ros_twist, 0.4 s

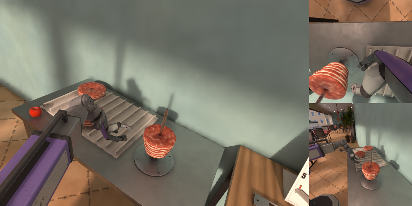R 597 302 160, 89 -38 -23, -19 14 -97, 45, tips 15 18 122, 24 79 123, 6 78 123, -8 32 78, -18 32 70. Base. Camera 229 -139 725, 63 54 -56, 73 -66 17

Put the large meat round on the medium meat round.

twist: {linear: {x: -0.084, y: 0.224, z: -0.037}, angular: {x: 0.42, y: 0.15, z: 0.42}}
gripper: {position: 0.044}
thumb: {thumb_x: 0.000, thumb_y: 0.000, thumb_z: 0.000}
index: {index_x: 0.000, index_y: 0.000, index_z: 0.000}
middle: {middle_x: 0.000, middle_y: -0.002, middle_z: 0.000}
ring: {ring_x: 0.000, ring_y: 0.000, ring_z: 0.000}
little: {little_x: 0.000, little_y: 0.000, little_z: 0.000}
cmd_vel: {linear: {x: 0.000, y: 0.000}, angular: {z: 0.000}}
